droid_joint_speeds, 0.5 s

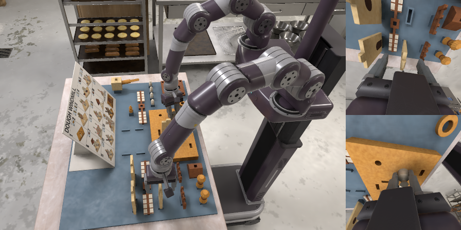R joints -7 52 49 65 42 23 37, 412 -87 960, -9 25 -96, -94 -35 0, 30. L joints 17 58 21 66 -1 34 -107, 521 336 1050, 0 1 -100, -100 1 0, 80. Torso joints 976. Base. Camera 572 759 1914, -12 -66 -74, -99 13 5

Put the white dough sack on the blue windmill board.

[0.15, -0.26, 0.02, 0.22, -0.07, 0.03, 0.01, 0.78, -0.11, -0.54, 0.10, 0.45, 0.00, 0.00, 0.12, 0.15, 0.000, 0.000, 0.000, 0.000]
